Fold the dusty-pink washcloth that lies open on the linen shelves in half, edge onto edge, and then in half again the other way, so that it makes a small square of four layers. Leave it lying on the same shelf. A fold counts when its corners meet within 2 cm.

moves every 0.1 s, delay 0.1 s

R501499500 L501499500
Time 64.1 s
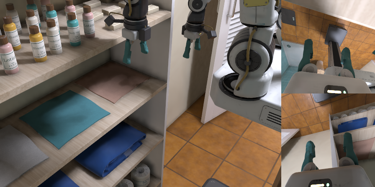C536 R551628497500600500437500422072e603518487 L497604444500600500562500578072e561515416

R501501500 L501500500
R502504500e500505500 L502504500e500505500
R502509500e501510500 L502509499e501510500
R501513500e502515500 L502514499e501516500
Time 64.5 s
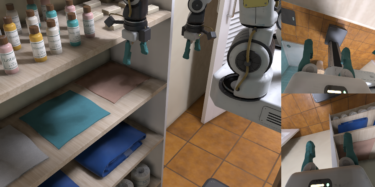C536 R551629497500600500437500422072e603519487 L497605444500600500562500578072e561515417

R501518499e501519500 L501517500e501519500
R501523499e499522500 L501522500e499522500
R501526500e497524500 L501526500e498523500
R501527500e497524501 L501527500e498523501
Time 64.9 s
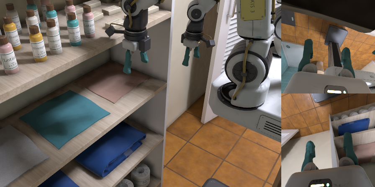C536 R551638497500600500437500422072e603526487 L497613444500600500562500578072e561523417

R501524500e499523500 L502524500e499523500
R502521500e501522500 L502521500e501522500
R502521500e501522500 L502521499e501522500
R502522500e500522500 L502521500e500522500
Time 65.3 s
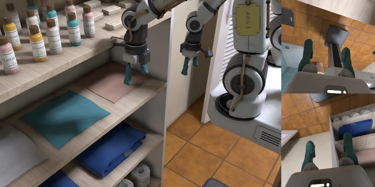C536 R551648497500600500437500422072e602536487 L497624444500600500562500578072e561532417

R501522500e499522500 L501522500e499522500
R501521500e500522500 L500521500e500522500
R501522499e500522500 L501521500e500522500
R501521499e500522500 L502520499e501522500
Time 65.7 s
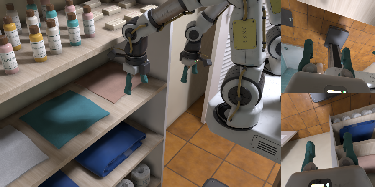C536 R551657498500600500437500422072e602545487 L497633444500600500562500578072e560541417

R501520500e501521500 L502520499e501522500
R501520500e501522500 L501521500e500522500
R501522500e500522500 L501522500e499522500
R501521500e500522500 L501521500e500522500
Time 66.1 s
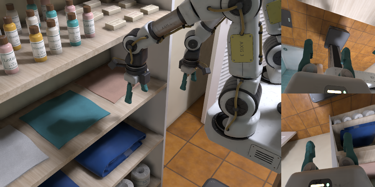C536 R551666497500600500437500422072e602554487 L497642444500600500562500578072e561550417

R501521500e501522500 L501520500e501522500
R501520500e501522500 L501520500e501522500
R501522500e500522500 L501521499e500522500
R501521500e500522500 L501521500e500522499
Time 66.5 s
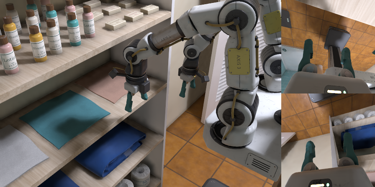C536 R551675497500600500437500422072e602563487 L497651444500600500562500578072e561559417

R501522500e500522500 L501522500e500522500
R501521499e501522499 L501521500e501522500
R501522499e500522500 L502522500e500522500
R501520500e501522500 L501520499e501522499
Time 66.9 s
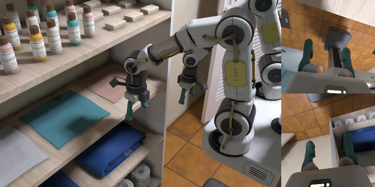C536 R551684497500600500437500422072e602572487 L497660444500600500562500578072e561568417

R501518500e503521499 L501518499e502522499
R501514500e505519499 L501513500e503520499
R501508500e504512499 L502508500e502513499
L501503500
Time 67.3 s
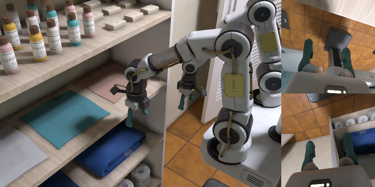C536 R551691497500600500437500422072e603581487 L497667444500600500562500578072e561577417

hold
hold
hold
hold
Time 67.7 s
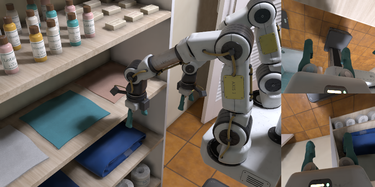C536 R551691498500600500437500422072e603582487 L497667444500600500562500578072e561578416

R500498499501502501484 L501499501500502501484
R498496499502505502500 L501497503501505502500
R495493499503510504500 L501495506502509504500
R492490499504513505500 L501494509503513506500
R491488499505516506500 L500494511503515507500
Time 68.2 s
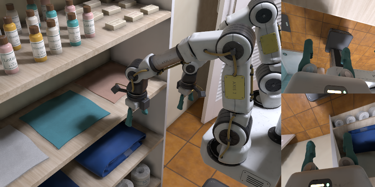C536 R549690497498600502432500427062e604582486 L497666445497600502568501574072e563578416

R490487499506517507500 L499493511503516507500
R490487499506517507500 L500493511503517507500
R489486499505517507500 L500493512503517507500
R488484500505517507500 L500493512503517508500
